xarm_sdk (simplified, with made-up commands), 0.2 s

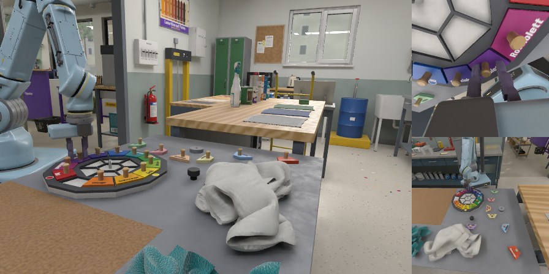R 371 -114 41, -1 0 -100, -76 -65 1, 25. Base. Camera 734 -825 268, -2 97 -23, 100 3 3
arm.set_servo_cartesian([371.4, -113.6, 41.1, 179.7, 0.4, -49.1])
arm.set_gripper_position(294)
base.move(0.0, 0.0, 0.0)

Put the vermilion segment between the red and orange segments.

arm.set_servo_cartesian([371.7, -114.0, 41.6, 179.8, 0.4, -49.2])
